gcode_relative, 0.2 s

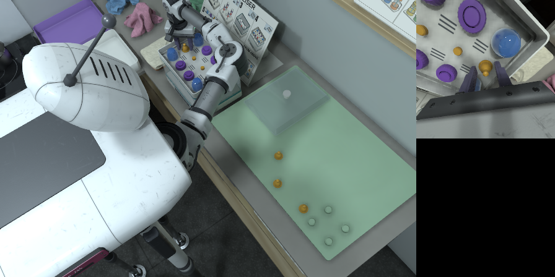R 573 521 171, 1 1 -100, -72 69 0, 40. Base. Camera 175 -487 1261, 19 47 -86, 83 -55 -12

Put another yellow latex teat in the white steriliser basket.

G4 P0
